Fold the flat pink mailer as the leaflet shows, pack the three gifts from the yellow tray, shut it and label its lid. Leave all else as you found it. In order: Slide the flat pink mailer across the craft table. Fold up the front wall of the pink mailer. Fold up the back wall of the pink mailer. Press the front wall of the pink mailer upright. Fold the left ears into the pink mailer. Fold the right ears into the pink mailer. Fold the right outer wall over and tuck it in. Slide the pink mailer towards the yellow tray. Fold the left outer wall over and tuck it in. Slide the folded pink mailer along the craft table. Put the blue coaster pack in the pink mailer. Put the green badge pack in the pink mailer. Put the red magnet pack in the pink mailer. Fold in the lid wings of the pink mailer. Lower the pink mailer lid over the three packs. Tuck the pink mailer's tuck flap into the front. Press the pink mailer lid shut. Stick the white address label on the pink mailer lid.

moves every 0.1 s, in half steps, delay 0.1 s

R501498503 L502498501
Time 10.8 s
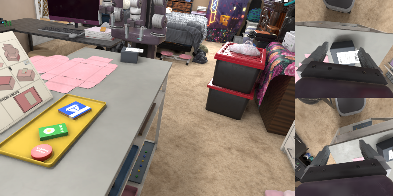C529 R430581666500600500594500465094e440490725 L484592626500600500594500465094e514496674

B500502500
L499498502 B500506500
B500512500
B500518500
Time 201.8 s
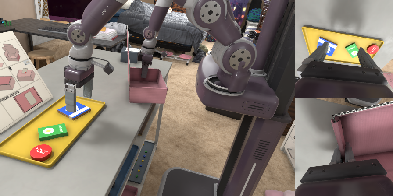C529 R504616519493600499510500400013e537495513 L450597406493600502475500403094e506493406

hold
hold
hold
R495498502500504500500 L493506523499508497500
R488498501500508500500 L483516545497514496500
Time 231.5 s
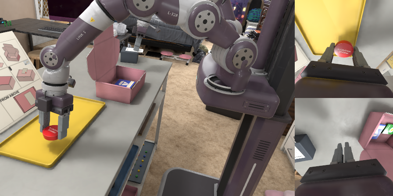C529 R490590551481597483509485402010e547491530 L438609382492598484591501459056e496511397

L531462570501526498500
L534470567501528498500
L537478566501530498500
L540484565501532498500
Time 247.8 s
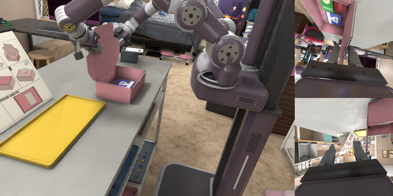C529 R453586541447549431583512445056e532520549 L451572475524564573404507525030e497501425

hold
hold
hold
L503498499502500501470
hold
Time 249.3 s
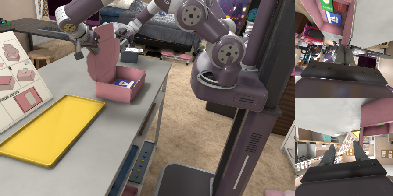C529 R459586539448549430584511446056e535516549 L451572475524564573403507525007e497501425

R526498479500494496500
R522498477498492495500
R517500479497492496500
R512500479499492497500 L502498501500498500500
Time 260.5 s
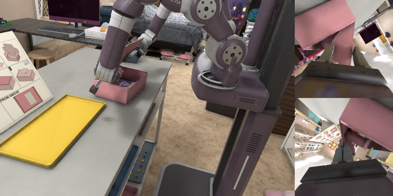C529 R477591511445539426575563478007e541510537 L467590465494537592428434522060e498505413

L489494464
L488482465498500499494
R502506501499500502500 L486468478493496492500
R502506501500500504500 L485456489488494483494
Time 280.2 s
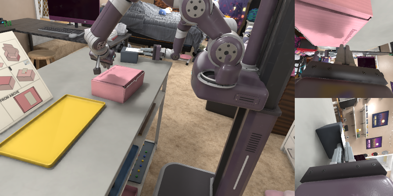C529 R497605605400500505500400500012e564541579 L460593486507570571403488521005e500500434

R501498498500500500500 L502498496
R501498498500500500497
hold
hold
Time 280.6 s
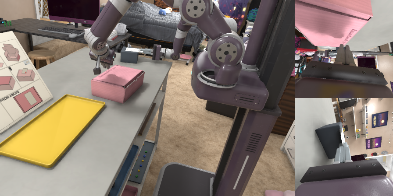C529 R497604605400500505500400500001e564541579 L460592486507570571403488521005e500500434

hold
R504498497
R506496496
R509492495
R513488495
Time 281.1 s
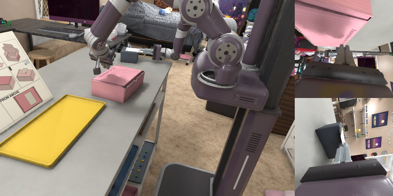C529 R497604604400500505500400500001e564540578 L460593486507570571403488521005e500500434

R508488497
hold
R502498496
hold
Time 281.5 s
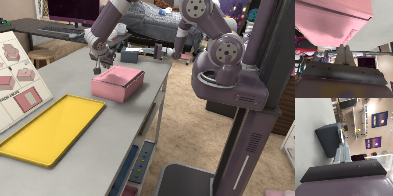C529 R498603604400500505500400500001e565539579 L460592486507570571403488521005e500500434

R501494498
R501476494499502497500
R500460491498504495500
R501452489501502494500
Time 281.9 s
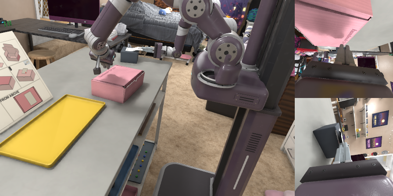C529 R498600604400502506498400501001e565536578 L460593486507570571403488521005e500500434

R500454491501502494500
R500472496
R499488497
hold
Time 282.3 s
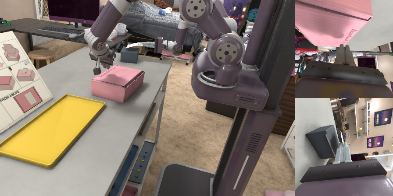C529 R498593602400505508495400501001e565525576 L460592486507570571403488521005e500500434

hold
R502498496 L501498498
L498498499 B499500500
L493498501 B496500500
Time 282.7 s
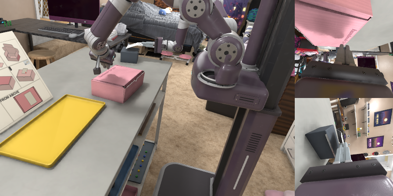C529 R498593602400505508495400501001e565525576 L460592486507570571403488521005e500500434

L488498501 B493500500
L486498502 B490500500
L480498504 B488500500
L478498505 B487500500
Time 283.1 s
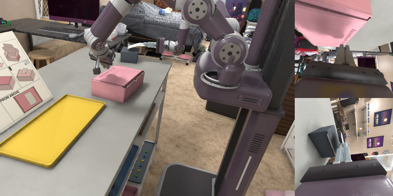C529 R501593601400505508495400501001e568525575 L460593486507570571403488521005e502501433

L475498506 B486500500
L472498507 B486500500
L473498505 B486500499
L478498505 B487500499
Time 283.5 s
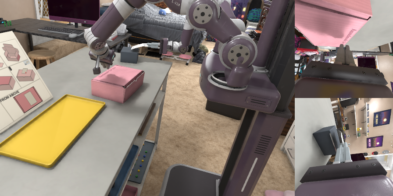C529 R507593600400505508495400501001e574525573 L460593486507570571403488521005e505505432

L480498504 B488500500
L483498503 B491500500
L488500501 B493500500
L491498500 B496500500
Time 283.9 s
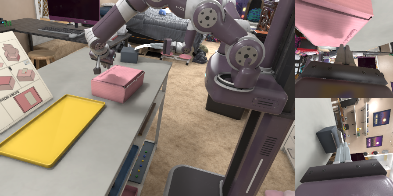C529 R512593598400505508495400501001e579525572 L460592486507570571403488521005e508508432

hold
L501498498
hold
hold
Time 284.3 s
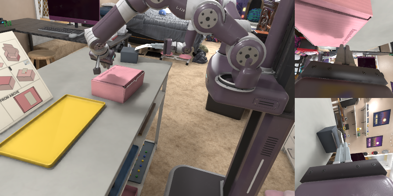C529 R512593598400505508495400501001e580525572 L460593487507570571403488521005e509509431

R493478463501504503500
R482464430501508503500
R477474418501508503500
R478490416501506503500
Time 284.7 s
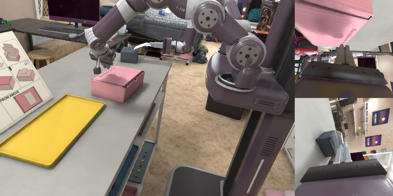C529 R510588589401504512496400500001e577521568 L460592486507570571403488521005e509509431

R481498418501504503500
R486498418499504502500
R485496420500504500500
R480494422502504501500
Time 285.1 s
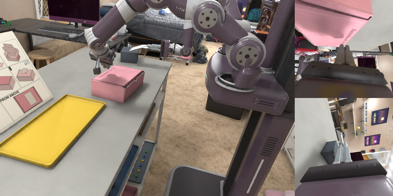C529 R506588571401503516497400501001e568518559 L460593487507570571403488521005e509509431

R477496423501506503500
R477498423499506502500
R478498421499504502500
R479498419501504503500
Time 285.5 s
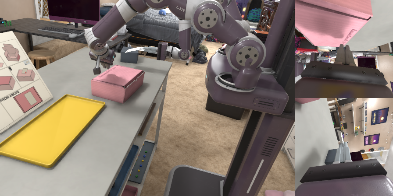C529 R500588554402503521497400501001e557518546 L460593486507570571403488521005e509509431

R480496420502506501500
R481494423500506500500
R480494422499506502500
R480498422499506502500
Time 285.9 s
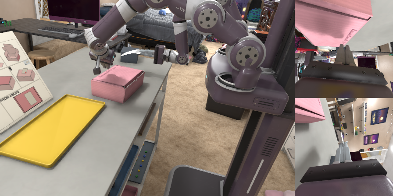C529 R496587537403502525498400501001e546518528 L460593486507570571403488521005e509509431

R481500423
R483500423502506501500
R481502423500508500500
R480506422499508497500
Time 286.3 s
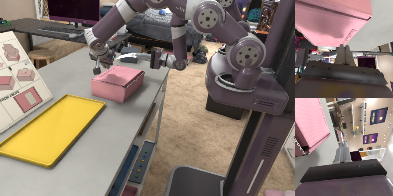C529 R491588520404501529499400500001e542519505 L460593486507570571403488521005e509509431

R480508420499508497500
R481510418499508497500
R478514421
R479518428
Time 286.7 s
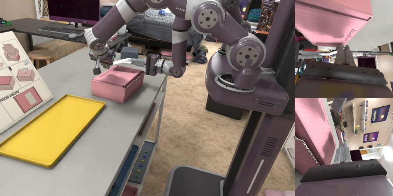C529 R486590501406503535497400501001e544519484 L460592486507570571403488521005e509509431

R486514447500500500500
R493508468
R500502487
hold
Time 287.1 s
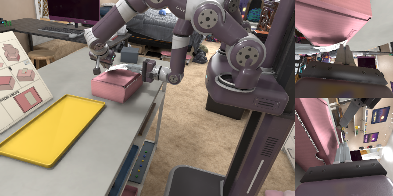C529 R483593491406503535497400501001e545523474 L460593486507570571403488521005e509509431

hold
hold
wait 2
R501500503
hold
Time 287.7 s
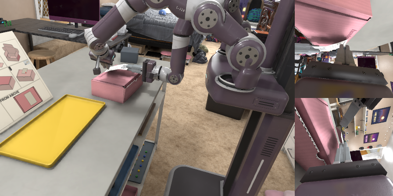C529 R483593491406503535497400501001e545523474 L460593486507570571403488521005e509509431

R503498504
hold
hold
R504500500500506500500
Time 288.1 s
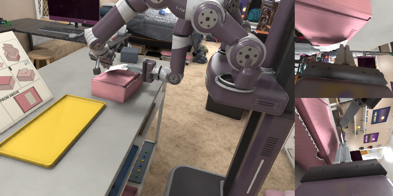C529 R483593492406503535497400501001e545523474 L460593486507570571403488521005e509509431

R509500500500514500500
R511500501500516500500
R513502502500514500500
R508504502
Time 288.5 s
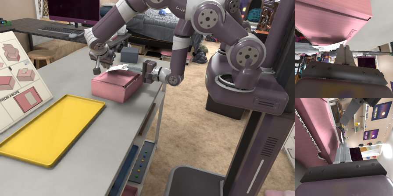C529 R484594491409503542497400501001e546524471 L460593486507570571403488521005e509509431

R504504502
R502502501500502500500
hold
hold
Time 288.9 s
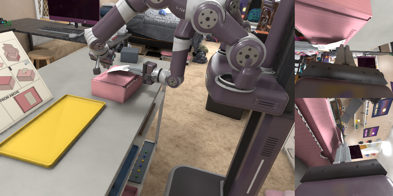C529 R485595492411503546497400501001e546525470 L460593486507570571403488521005e509509431

hold
R505502504
R506506505
R505508503496500494500
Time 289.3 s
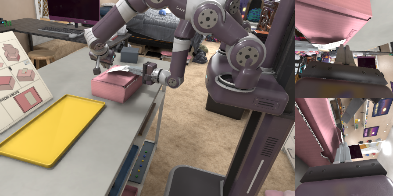C529 R485595492411503546497400501001e546525470 L460593486507570571403488521005e509509431

R504508500495500487500 L504498506
R504508500494500484500 L509502533
R504510500494500484500 L516506563
R504510502493500483500 L521510572
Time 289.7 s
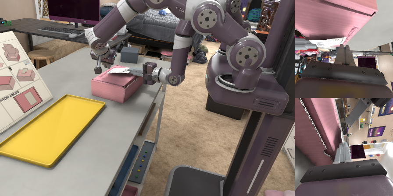C529 R486598492412513545487401505001e547523470 L461593491507570571403488521005e509509433

R504508502493500483500 L522512561
R504502502496500489500 L514518535
L508522511
R501498498 L503514499
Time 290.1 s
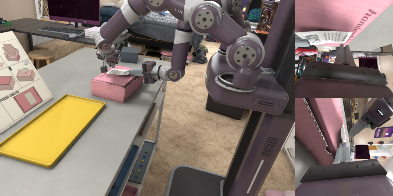C529 R486599492414523545478403508001e547518471 L465597502507570571403488521005e510512441

hold
hold
L504498502
hold
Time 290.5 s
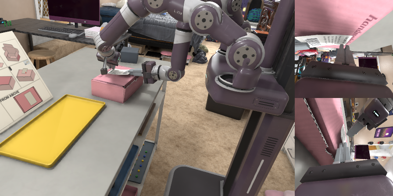C529 R486599492414523545478403508001e547518471 L465598502507570571403488521005e510513441

hold
hold
hold
L504498502
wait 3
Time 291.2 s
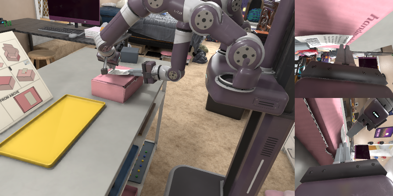C529 R486599492414523545478403508001e547518471 L465598502507570571403488521005e510513441

L500504500
L499510502
L500510500
L502508501
L504504502
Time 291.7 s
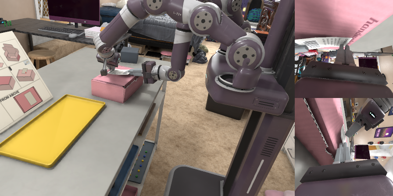C529 R486599492414523545478403508001e547518471 L464600502507570571403488521005e509515441

R502498501 L504504500
hold
hold
R502498501500500500507
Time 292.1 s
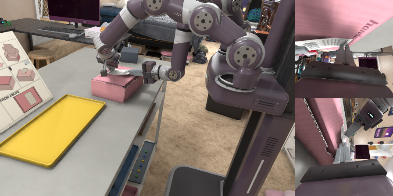C529 R486599492414523545478403508001e547518471 L464601502506569572403488521005e509515441

hold
hold
hold
R508496497500500500503
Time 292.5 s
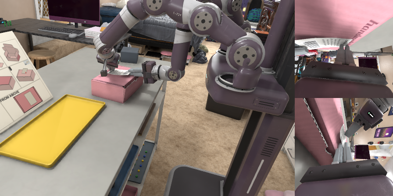C529 R486599492414523545478403508005e547518472 L464601502506569572403488521005e509515441

R520490492
R528488489500500500507
R531488486
R531488486500500500506
